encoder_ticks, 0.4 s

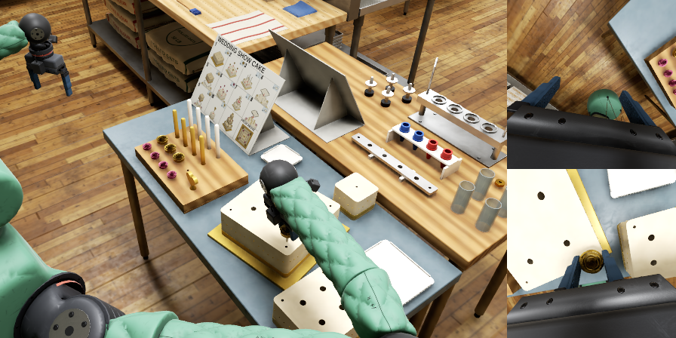R joints 114 69 -109 129 -94 84 -100, 623 -344 179, 19 -7 -98, -35 -94 0, 38. L joints 108 80 -93 109 98 -103 44, 641 566 270, 0 0 -100, 26 -97 0, 110. Torso joints 539. Base. Camera -151 -743 1151, 63 41 -66, 56 -83 1
3340,2835,803,3517,978,3009,906,38,3279,2963,988,3285,3158,880,2550,110,539,0,0,2048

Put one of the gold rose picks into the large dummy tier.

3313,2836,794,3521,949,2990,914,31,3279,2963,988,3285,3158,880,2550,110,539,0,0,2048
